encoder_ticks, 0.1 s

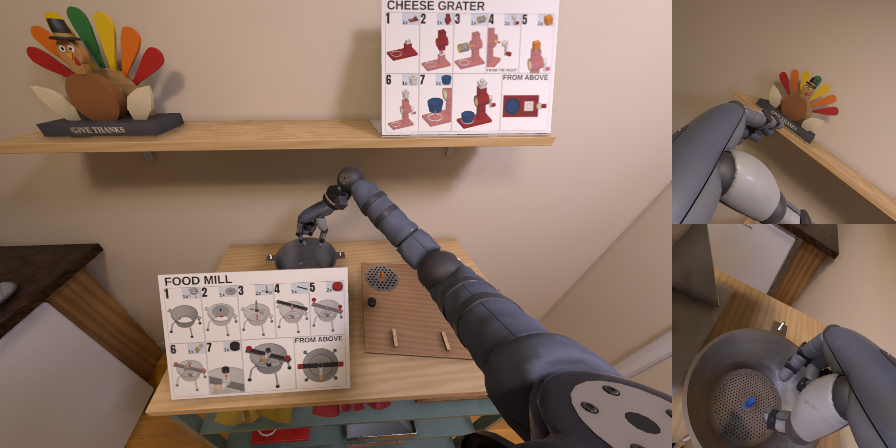R joints 61 26 -35 67 78 -88 -35, 635 -164 206, -13 9 -99, 46 89 2, 17, tips 15 25 124, 15 69 125, 6 44 75, -10 40 66, -22 39 59. L joints 17 47 55 140 83 -74 80, 374 331 550, 59 -80 -10, -78 -53 -33, 96, tips 15 12 123, 21 -106 124, 4 -106 125, -13 -107 122, -28 -104 102. Torso joints 798. Base. Camera 132 -33 646, 75 -31 -58, -39 -92 0
2746,2347,1652,2807,2938,1051,1645,17,15,25,124,15,69,125,6,44,75,-10,40,66,-22,39,59,2237,2578,2674,3640,2991,1201,2955,96,15,12,123,21,-106,124,4,-106,125,-13,-107,122,-28,-104,102,798,0,0,2048

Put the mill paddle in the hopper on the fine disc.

2662,2456,1703,3029,2899,1106,1703,18,15,24,124,14,70,125,6,43,74,-10,40,66,-21,39,58,2235,2576,2676,3641,2991,1201,2954,96,15,12,123,21,-106,124,4,-106,125,-13,-107,122,-28,-104,102,799,0,0,2048
